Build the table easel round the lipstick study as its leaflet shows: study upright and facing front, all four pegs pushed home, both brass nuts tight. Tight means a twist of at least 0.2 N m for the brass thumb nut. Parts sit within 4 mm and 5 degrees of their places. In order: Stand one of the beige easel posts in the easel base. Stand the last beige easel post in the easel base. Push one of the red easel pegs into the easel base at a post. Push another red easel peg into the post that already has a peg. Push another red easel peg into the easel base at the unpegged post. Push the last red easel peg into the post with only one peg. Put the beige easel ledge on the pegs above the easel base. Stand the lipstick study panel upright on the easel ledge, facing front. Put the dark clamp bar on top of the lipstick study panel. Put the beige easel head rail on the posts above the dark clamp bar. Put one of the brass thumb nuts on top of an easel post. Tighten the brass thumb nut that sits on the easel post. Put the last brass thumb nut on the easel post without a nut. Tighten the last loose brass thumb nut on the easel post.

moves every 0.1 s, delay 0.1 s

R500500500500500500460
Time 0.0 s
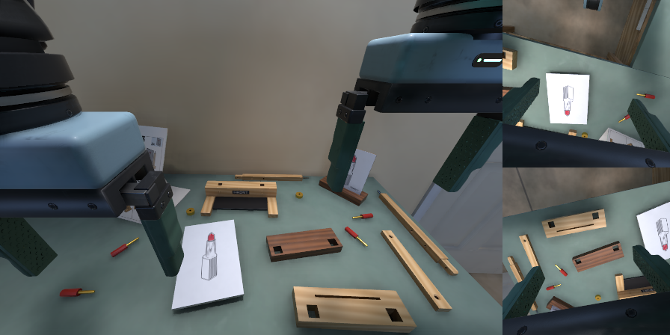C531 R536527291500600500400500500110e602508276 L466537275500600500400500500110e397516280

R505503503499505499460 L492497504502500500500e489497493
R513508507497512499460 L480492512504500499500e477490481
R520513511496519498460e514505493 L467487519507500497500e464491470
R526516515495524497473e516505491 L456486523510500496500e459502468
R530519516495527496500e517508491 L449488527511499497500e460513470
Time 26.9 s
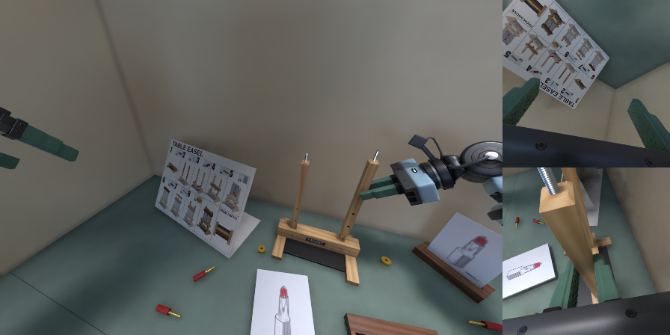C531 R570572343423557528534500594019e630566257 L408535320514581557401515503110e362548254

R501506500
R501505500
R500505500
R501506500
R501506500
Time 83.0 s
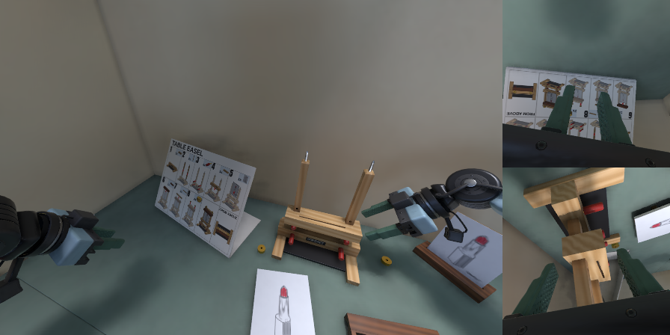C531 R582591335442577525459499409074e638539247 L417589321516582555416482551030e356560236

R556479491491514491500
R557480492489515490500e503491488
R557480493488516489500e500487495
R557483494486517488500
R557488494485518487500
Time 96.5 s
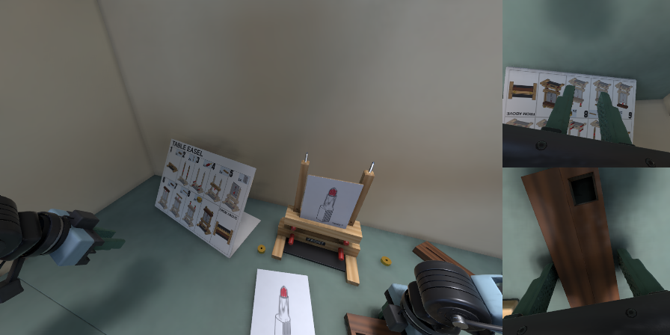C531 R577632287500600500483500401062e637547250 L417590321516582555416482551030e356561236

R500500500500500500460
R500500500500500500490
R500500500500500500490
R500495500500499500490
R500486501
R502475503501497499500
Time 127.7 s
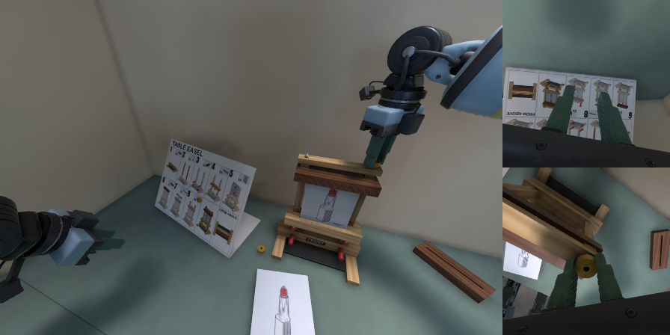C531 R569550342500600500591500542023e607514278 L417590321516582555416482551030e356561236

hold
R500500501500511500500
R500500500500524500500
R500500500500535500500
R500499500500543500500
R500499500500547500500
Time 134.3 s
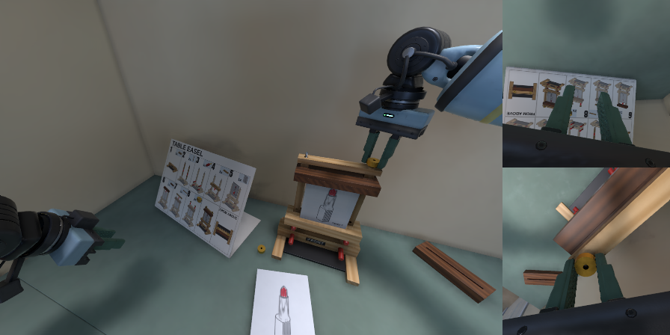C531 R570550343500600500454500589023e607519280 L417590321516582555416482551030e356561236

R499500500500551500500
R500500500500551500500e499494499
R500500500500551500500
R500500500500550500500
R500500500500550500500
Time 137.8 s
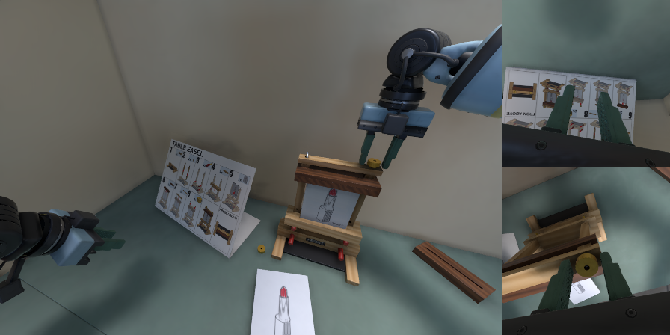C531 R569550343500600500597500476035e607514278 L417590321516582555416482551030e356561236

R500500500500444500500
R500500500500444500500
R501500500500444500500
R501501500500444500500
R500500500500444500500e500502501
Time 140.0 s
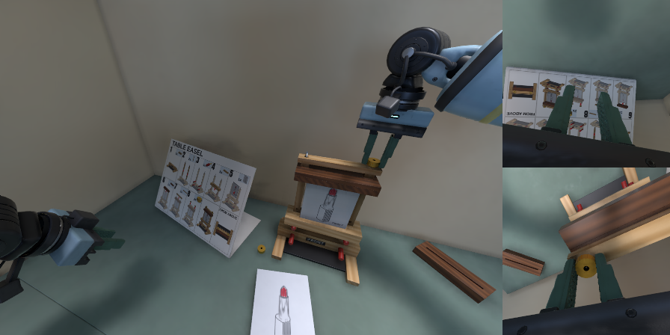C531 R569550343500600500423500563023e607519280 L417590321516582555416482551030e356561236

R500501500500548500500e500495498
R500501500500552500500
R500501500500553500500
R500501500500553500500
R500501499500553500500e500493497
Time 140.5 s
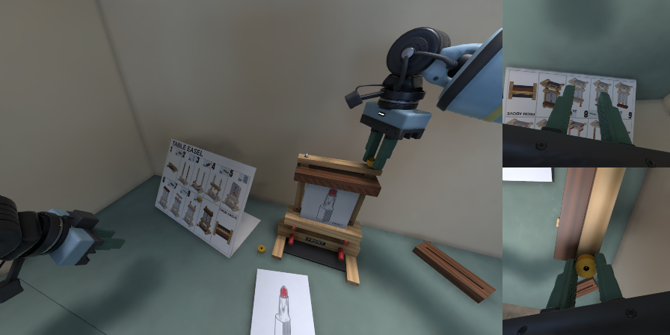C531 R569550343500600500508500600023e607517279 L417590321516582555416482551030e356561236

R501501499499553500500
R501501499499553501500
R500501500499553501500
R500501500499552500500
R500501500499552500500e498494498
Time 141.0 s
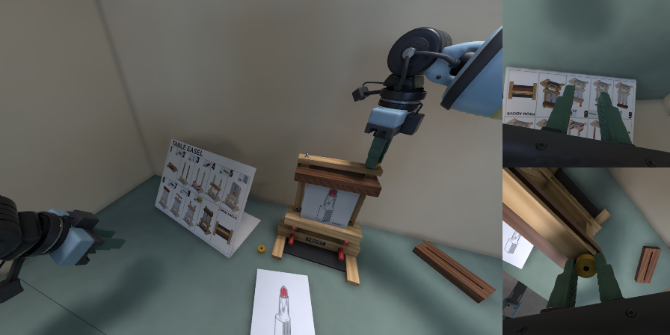C531 R570550342500600500584500554023e607514278 L417590321516582555416482551030e356561236

R500500500500553500500
R500500500500553500500
R500500500500553500500
R500500500499553500500e498494498
R500501500499553500500
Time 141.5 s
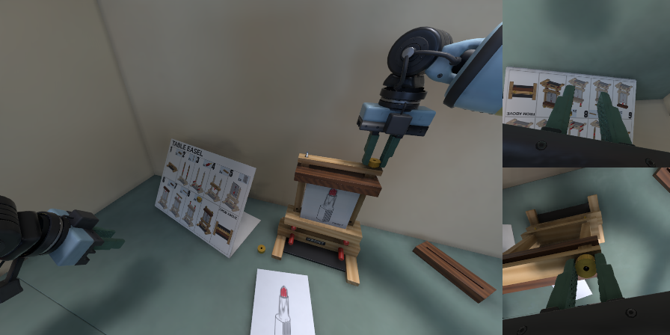C531 R569550342500600500586501449023e606511276 L417589321516582555416482551030e356561236

R500501500500553500500
R500500500499553500500e497492497
R500501500499553500500
R500501500499553500500
R500501500499552500500
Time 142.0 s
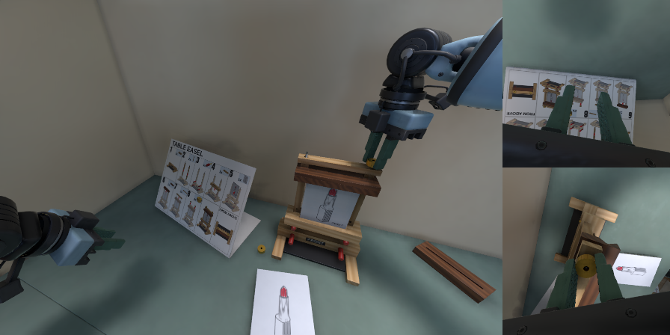C531 R569550343500600501501501400023e605507275 L417590321516582555416482551030e356561236

R500501500499551500500
R500501500499543500500
R500501499499531500500e497494498
R500501499499517500500
hold
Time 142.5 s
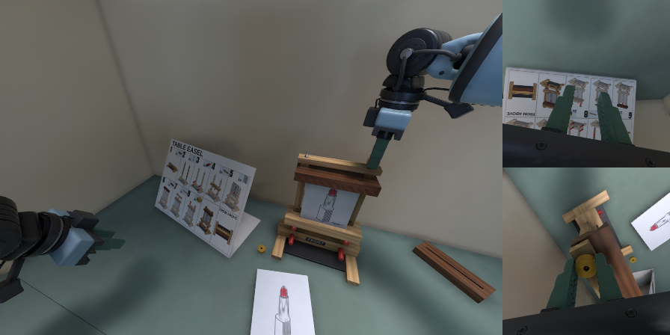C531 R570550343500600500438500422023e604505274 L417590321516582555416482551030e356561236

hold
R500501500500487500515
R500501500500472500512
R500500500500458500500
R500499500499449500500
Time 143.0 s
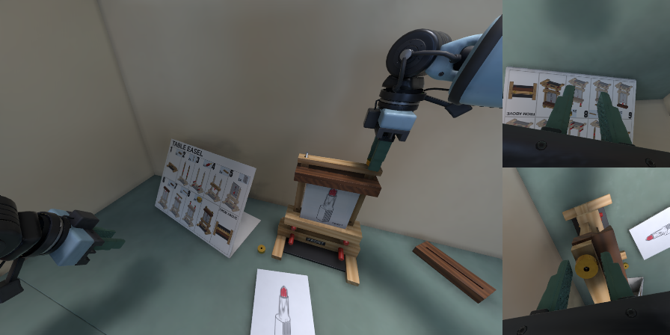C531 R569550342500600501471501404035e605506275 L417590321516582555416482551030e356561236

R500500500500445500500
R500500500500444500500e502505502
R501500500500444500500
R500500500500444500500
R500501500500444500500
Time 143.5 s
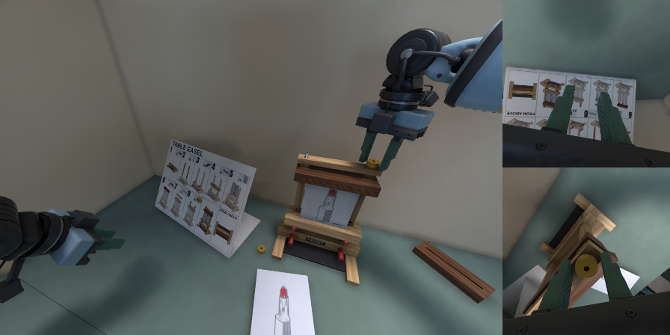C531 R570551342500600500570500428035e606511276 L417590321516582555416482551030e356561236

R500500500500444500500e501504501
R500500501500444500500
R500499500501444500500
R500500500500444500500
R500500501500444500500
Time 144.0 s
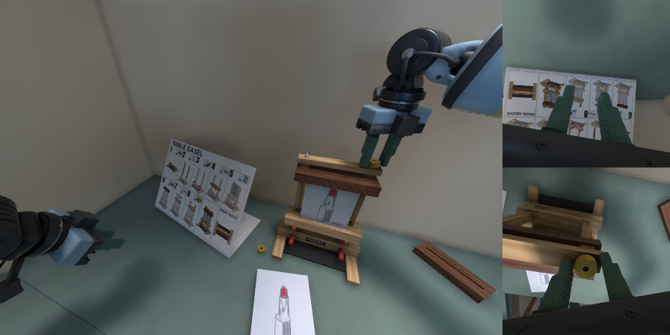C531 R570550342500600500596500527035e607514277 L417590321516582555416482551030e356561236

R499500501500444500500e500503501
R500500500500444500500
R500500500500444500500
R500501500500444500500
R500500500500444500500
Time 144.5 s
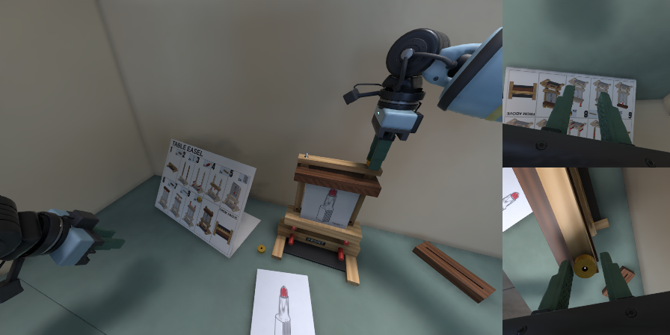C531 R569550343500600500522500598035e607516279 L417590321516582555416482551030e356561236

R501500499500444500500e501501500
R501500499500445500500
R500500499500446500500
R500501500500455500500
R500500501500466500500
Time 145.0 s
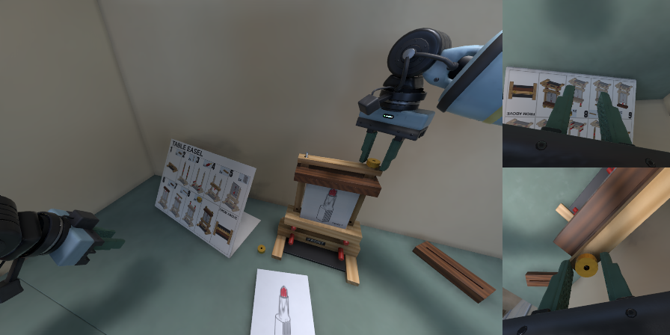C531 R570550342500600500429500571035e608518279 L417590321516582555416482551030e356561236

R499500500500482500500
R499500500500494500500
R500500500
hold
R500500500500503500465
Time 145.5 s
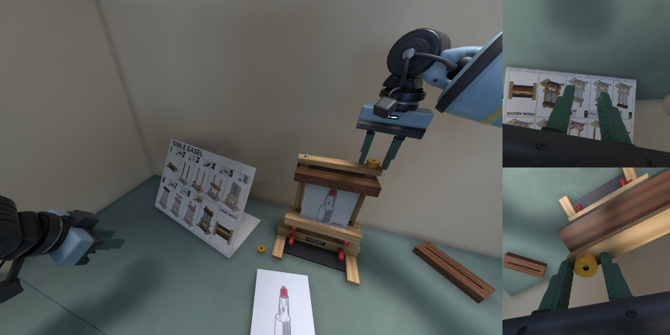C531 R569550342500600500418500558035e607519279 L417590321516582555416482551030e356561236

R500500500500513500500
R500500500500524500500
R500500500500536500500e500495498
R500500500500546500500
R500500500500550500500
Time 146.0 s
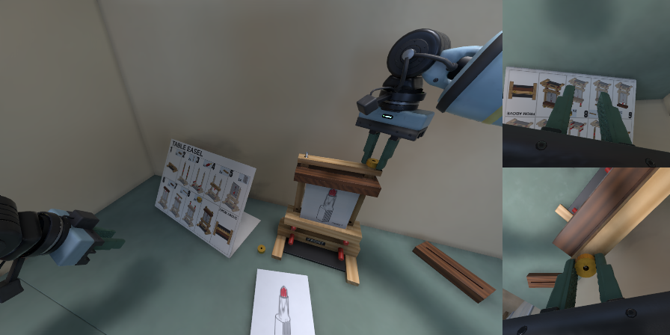C531 R569551343500600500460500592023e607518279 L417590321516582555416482551030e356561236

R500500500499551500500
R500501500499551500500e499495498
R500501500499551500500
R500501500499551500500
R500501500499550500500
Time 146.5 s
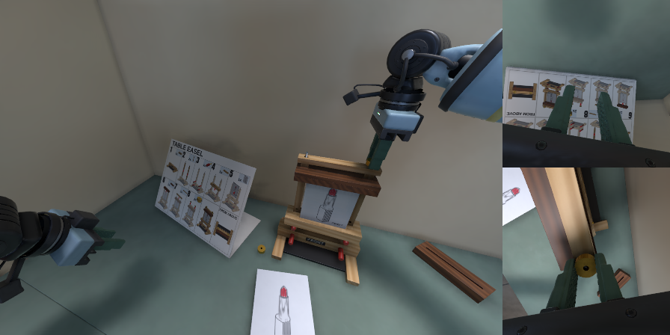C531 R570551343499600500545500589022e607516278 L417590321516582555416482551030e356561236

R500501500499550500500e498494498
R499500500499551500500
R499500500499551500500
R499500500499551500500
R500500500500551501500
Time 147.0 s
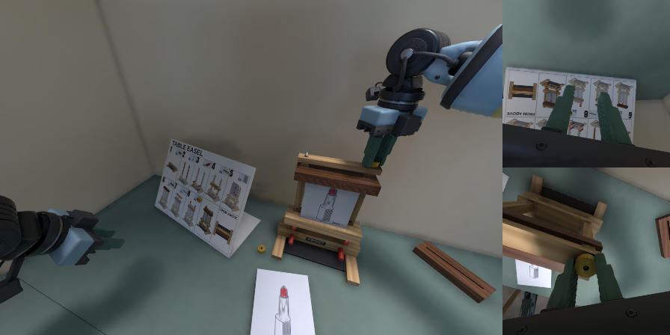C531 R569550343500600500600500504022e606513277 L417589321516582555416482551030e356561236

R500500500500550501500e499493498
R500500500500550500500
R500500500500550500500
R500500500500551501500
R500500500500551501500
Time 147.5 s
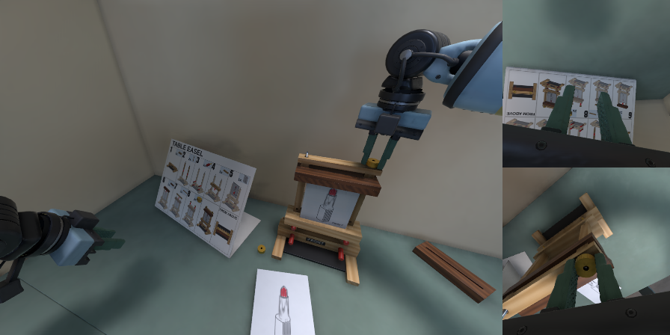C531 R569551343500600501567500426022e606510276 L417590321516582555416482551030e356561236

R500500500499551501500e498493497
R500500500499551501500
R500501500500551500500
R500501499500549500500
R500501500499541500500
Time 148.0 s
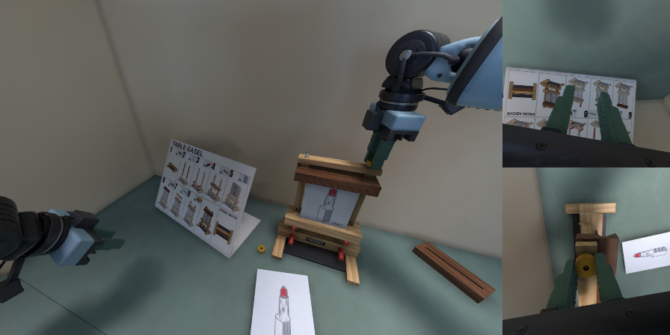C531 R569551343500600501468501405022e605507275 L417590321516582555416482551030e356561236

R500500500499530500500
R500500500499516500500
hold
hold
R500500499500487500514e500499499
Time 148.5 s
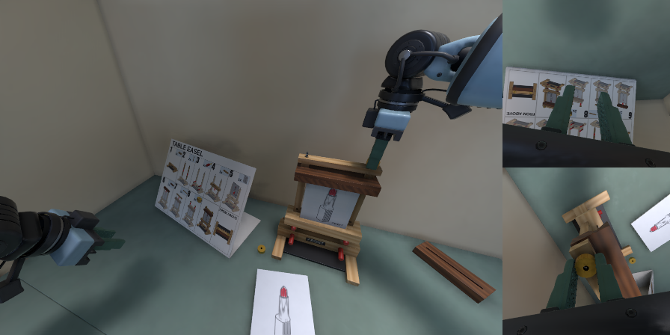C531 R569551343500600500443500418022e604506275 L417590321516582555416482551030e356561236

R500500499500472500512
R500501499499458500500
R500501500499448500500
R500501500500444500500
R500500500500443500500e502505501
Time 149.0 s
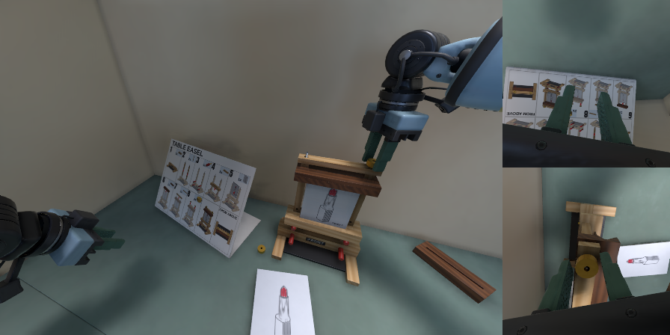C531 R569551342500600500521500402034e606509276 L417590321516582555416482551030e356561236

R500500500500443500500
R500500500500443500500
R501500500500443500500
R500500500501443501500
R500500500500444501500e502504500
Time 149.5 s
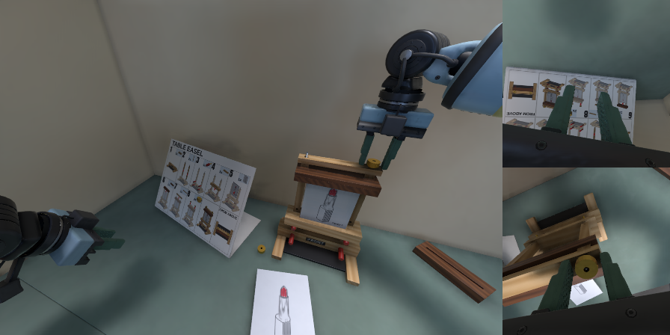C531 R569551342499600500596501473034e607513277 L417590321516582555416482551030e356561236

R500500500500443500500
R499500500501443500500
R499501500501443500500
R500499500500443500500e500503501
R501499500500443500500
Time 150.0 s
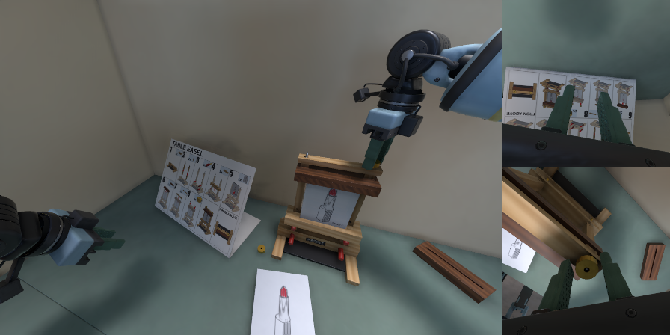C531 R569551342499600500568501573034e607515278 L417590321516582555416482551030e356561236

R500499501500443500500
R500500501500443500500
R500500500500443500500e500503501
R501500500501443500500
R500500500501443500500
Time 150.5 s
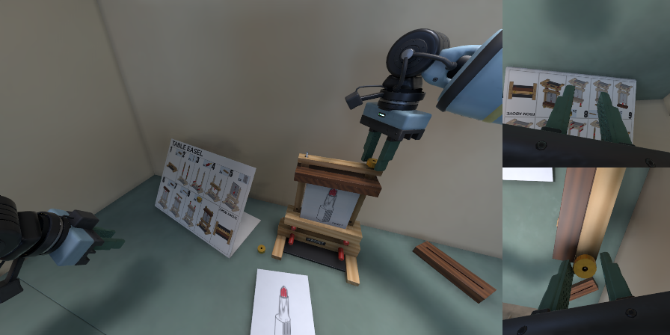C531 R570550343499600500466500594034e607517279 L417589321516582555416482551030e356561236

R500500500500445500500
R500501500500454500500
R500501499500466500500e500500501
R500500499500482500500
R500499500500495500500
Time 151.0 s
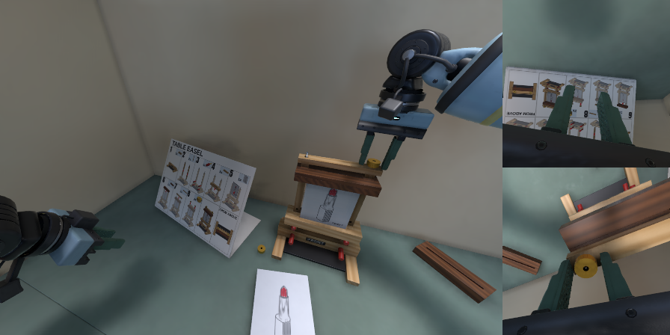C531 R569551342499600500412500547034e608519279 L417590321516582555416482551030e356561236

hold
hold
R500500500500512500465
R500500500500526500500
R500500500500539500500
R500501500500548500500
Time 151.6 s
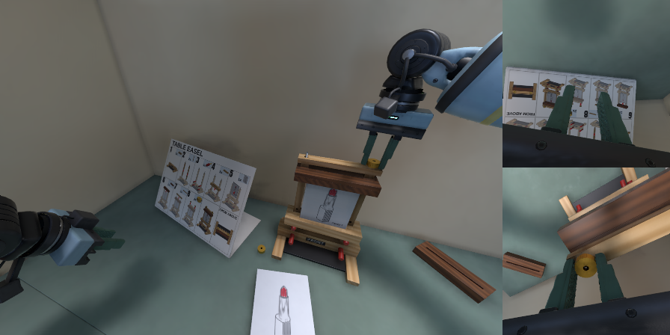C531 R570550343499600500427500568023e608519279 L417590321516582555416482551030e356561236

R500501500500552500500e500494498
R500501500499553500500
R500501500499553500500
R500501500499553500500
R500501499499553500500
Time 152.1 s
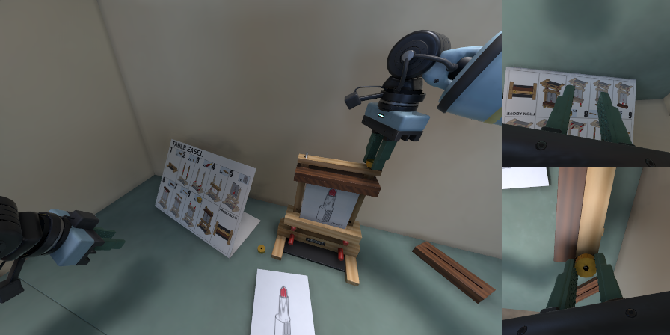C531 R570551343499600501517500599022e608517278 L417590321516582555416482551030e356561236

R500501499499553500500e499493497
R500501499499553500500
R500501500499552500500
R500501500499552500500
R500501500499553501500
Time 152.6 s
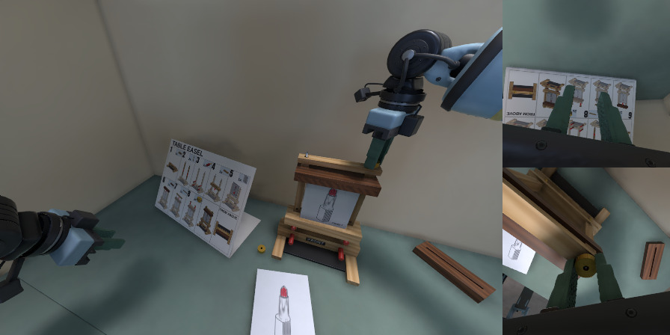C531 R570551343500600501588500547022e607514277 L417590321516582555416482551030e356561236

R500501500499553501500e498493498
R500501500499553500500
R500501500499553500500
R500501500499553500500
R500501500499553500500
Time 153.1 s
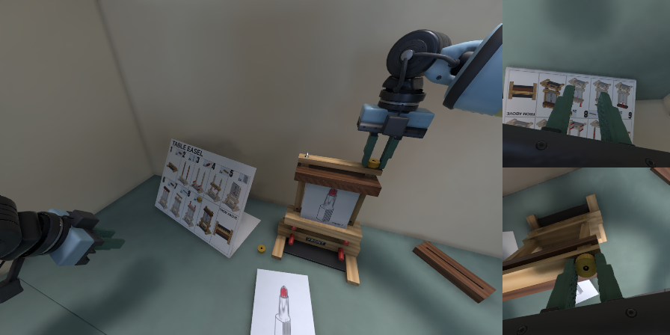C531 R570551343500600501581500442022e606511276 L417590321516582555416482551030e356561236

R500500499499553500500e498493497
R500500499499553501500
R500500500499553501500
R499501500499553500500
R500501500499551500500e497492496
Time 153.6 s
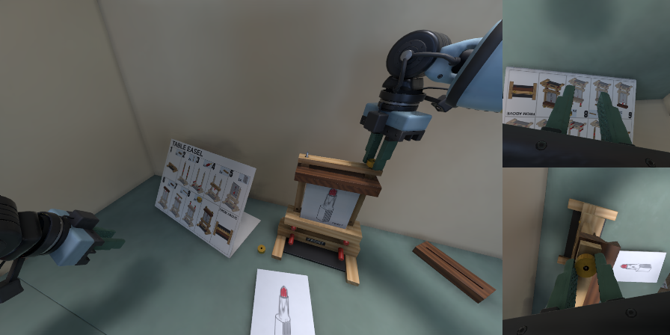C531 R569551343500600500493500400022e605508275 L417590321516582555416482551030e356561236

R500501500499543500500
R500500500499531500500
R500500500499517500500
hold
R500500500500501500500
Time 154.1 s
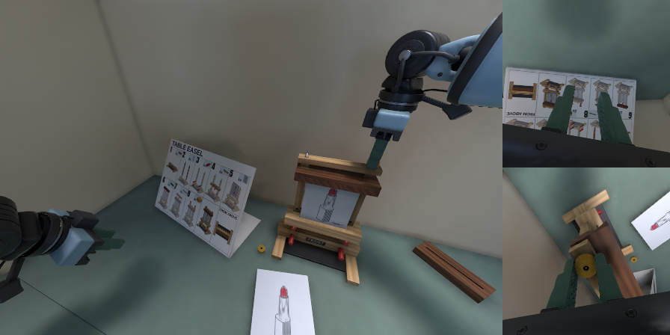C531 R569551343500600500439500421022e604505274 L417590321516582555416482551030e356561236

hold
hold
R500500500500486500514
R500500500500471500512
R500500499500458500500
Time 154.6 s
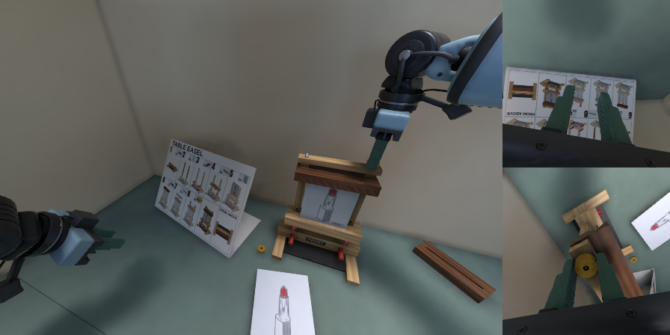C531 R569551343500600500451500413036e605506275 L417590321516582555416482551030e356561236

R500500499500448500500
R500500500500443500500
R500501500500442500500e501504502
R500500500500443500500
R500499500500443500500
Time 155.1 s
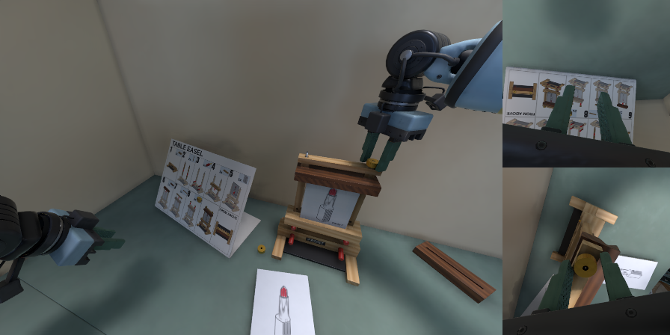C531 R569551342500600500548500412034e606510276 L417590321516582555416482551030e356561236

R500500500500442500500
R500500500501443500500
R500500500501443500500
R500500500500442500500e501503500
R501501500500442500500
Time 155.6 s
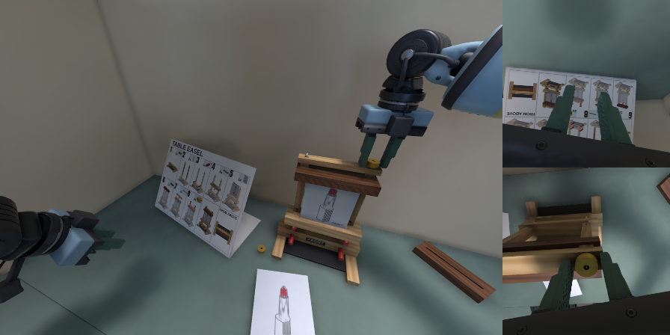C531 R569551342499600500600501503034e607513277 L417590321516582555416482551030e356561236

R500500500500442500500
R500500500500443500500
R501500500500443500500
R501500500500442500500e501503500
R500500500501442500500
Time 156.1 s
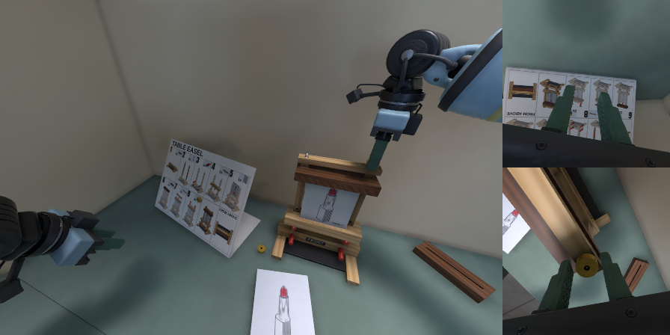C531 R570551342499600500542500591034e607516278 L417590321516582555416482551030e356561236

R499499500500443500500
R500500499500443500500
R499501500500442500500
R500501500500444500500e500502501
R499500500500453500500
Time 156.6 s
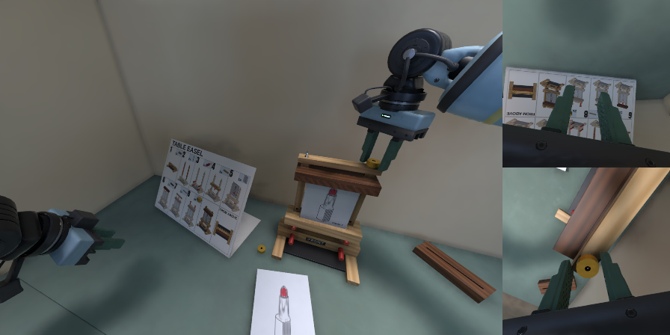C531 R569551342500600500438500579034e607519279 L417590321516582555416482551030e356561236

R500499500500466500500
R500500500500481500500
hold
hold
R500500500500513500465
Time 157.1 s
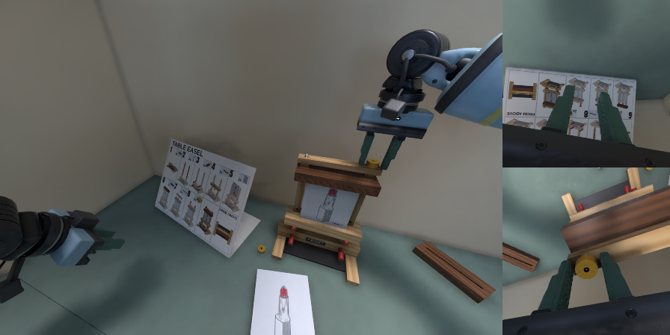C531 R569551342500600500411500545034e608519280 L417590321516582555416482551030e356561236

R500500500500527500500
R500500500500540500500
R500500500500549500500e500495498
R501500500500553500500
R501500499499554500500
